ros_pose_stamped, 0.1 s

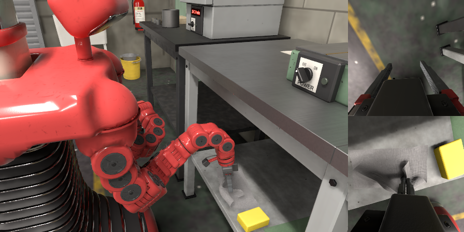R 569 0 346, 20 -7 -98, -37 -93 -1, 2. L 248 468 285, 0 0 -100, 97 -26 0, 80. Camera 123 -699 1087, 25 86 -45, 96 -28 -1
right_pose: {position: {x: 0.5688, y: -0.0003, z: 0.3455}, orientation: {x: 0.977, y: -0.188, z: 0.103, w: 0.017}}
right_gripper: {position: 0.0020}
left_pose: {position: {x: 0.2479, y: 0.4677, z: 0.2852}, orientation: {x: 0.794, y: 0.608, z: -0.001, w: 0.002}}
left_gripper: {position: 0.0800}

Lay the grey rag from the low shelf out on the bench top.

right_pose: {position: {x: 0.5514, y: 0.0008, z: 0.3295}, orientation: {x: 0.980, y: -0.178, z: 0.086, w: 0.018}}
right_gripper: {position: 0.0005}
left_pose: {position: {x: 0.2486, y: 0.4678, z: 0.2851}, orientation: {x: 0.794, y: 0.608, z: -0.001, w: 0.002}}
